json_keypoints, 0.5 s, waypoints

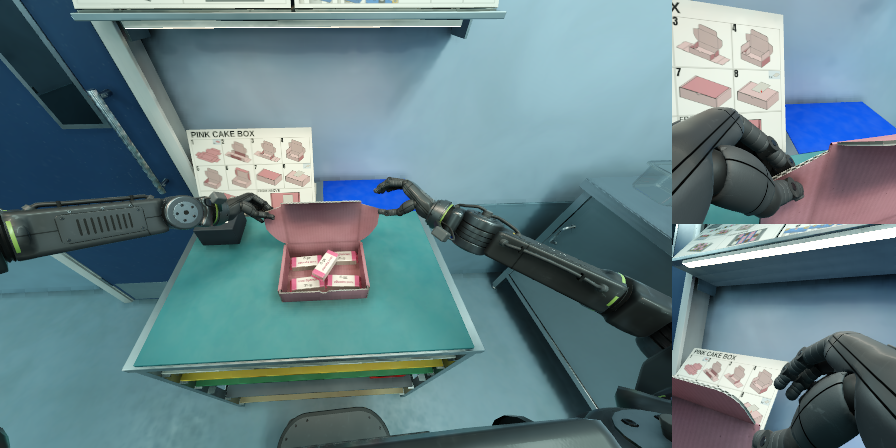R 526 -149 1108, 37 77 -52, 76 8 65, 36, tips 13 15 105, 18 64 105, 3 64 105, -10 64 103, -23 66 92. L 570 124 1042, -5 -76 -64, -100 5 1, 0, tips 13 -35 104, 18 -45 105, 3 -44 105, -10 -42 103, -23 -40 92. Base. Head -5 46. Camera 134 -8 1450, 69 -6 -72, -9 -100 0
{"right": {"points": [481.9, -241.1, 1170.4, 505.3, -150.9, 1089.8, 547.5, -146.7, 1126.0], "thumb": [12.9, 15.3, 104.6], "index": [18.1, 63.8, 105.3], "middle": [3.2, 63.5, 105.1], "ring": [-10.3, 64.0, 102.6], "little": [-23.1, 65.6, 92.0]}, "left": {"points": [575.9, 216.1, 1119.4, 560.3, 124.9, 1042.3, 580.2, 123.8, 1042.2], "thumb": [13.3, -35.2, 104.0], "index": [17.9, -44.8, 105.5], "middle": [2.7, -43.8, 105.3], "ring": [-10.1, -42.4, 102.6], "little": [-23.0, -40.2, 91.9]}, "base": [0.0, 0.0, 0.000], "head": [-0.089, 0.804]}

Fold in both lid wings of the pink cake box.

{"right": {"points": [550.0, -270.4, 1161.9, 528.5, -180.2, 1080.8, 583.3, -176.9, 1089.0], "thumb": [13.6, 16.2, 103.8], "little": [-23.1, 65.6, 91.6]}, "left": {"points": [576.2, 216.6, 1119.2, 560.2, 125.2, 1042.3, 580.6, 124.1, 1042.2], "thumb": [16.3, -70.8, 80.8], "index": [14.8, -17.9, 89.4], "middle": [3.8, -35.4, 101.0], "ring": [-10.1, -38.4, 100.5], "little": [-23.1, -41.0, 91.9]}, "head": [-0.092, 0.803]}
